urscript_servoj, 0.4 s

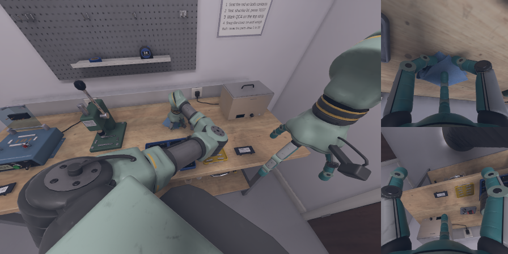R joints 106 24 -79 117 -111 122 143, 377 -65 297, 0 0 -100, 0 100 0, 142, tips 0 -82 147, 71 41 147, -71 41 147. L joints 64 -16 77 90 -36 -96 -34, 515 453 18, 10 24 -97, -99 -11 -13, 33, tips 0 24 146, 21 -12 146, -22 -13 147. Torso joints 458. Camera 93 45 595, 58 39 -72, 56 -83 0
servoj([1.8467, 0.4186, -1.3773, 2.0357, -1.9440, 2.1370, 2.5027]) # right
rq_move(0) # right
set_thumb([0.000, -0.082, 0.147]) # right
set_index([0.071, 0.041, 0.147]) # right
set_middle([-0.071, 0.041, 0.147]) # right
servoj([1.1253, -0.2794, 1.3372, 1.5741, -0.6232, -1.6777, -0.5899]) # left
rq_move(195) # left
set_thumb([0.000, 0.024, 0.146]) # left
set_index([0.021, -0.012, 0.146]) # left
set_middle([-0.022, -0.013, 0.147]) # left
set_torso([0.458])

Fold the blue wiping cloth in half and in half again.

servoj([1.8467, 0.4180, -1.3782, 2.0332, -1.9444, 2.1366, 2.5010]) # right
servoj([1.0783, -0.3181, 1.2973, 1.6197, -0.6170, -1.6168, -0.6033]) # left
rq_move(192) # left
set_thumb([0.000, 0.026, 0.147]) # left
set_index([0.023, -0.013, 0.147]) # left
set_middle([-0.021, -0.012, 0.147]) # left
